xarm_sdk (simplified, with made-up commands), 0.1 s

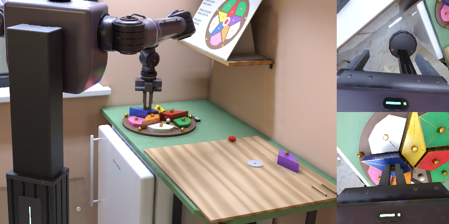R 561 -145 73, -1 0 -100, 33 -94 0, 11. L 358 217 415, 0 0 -100, 0 -100 0, 110. Base. Camera -1447 -763 755, 92 24 -32, 27 -96 5
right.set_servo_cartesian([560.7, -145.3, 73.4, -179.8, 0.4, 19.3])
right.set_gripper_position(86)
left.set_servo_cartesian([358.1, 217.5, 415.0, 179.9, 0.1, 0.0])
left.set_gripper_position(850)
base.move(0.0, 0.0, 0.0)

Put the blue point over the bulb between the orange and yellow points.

right.set_servo_cartesian([560.4, -145.9, 68.7, -179.9, 0.4, 19.3])
right.set_gripper_position(2)
left.set_servo_cartesian([358.0, 217.9, 415.0, 180.0, 0.1, 0.0])
